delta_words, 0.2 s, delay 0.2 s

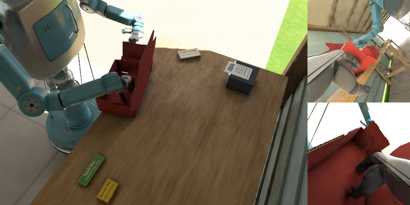R -124 891 688, 11 99 -2, 27 -1 96, 60, tips 15 8 125, 21 82 126, 4 84 125. L -114 901 945, -4 66 -75, 3 75 66, 61, tips 15 -8 124, 21 -85 125, 4 -84 125. Base. Camera 1689, 0 81 58, 100 0 0

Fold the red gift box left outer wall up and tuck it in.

R left 2 down 7 tipaway 0 close 8t501508499i500496499m500497500 L left 3 up 6 near 22 cw 1 open 3t500500500i500496500m500497500 B500500500
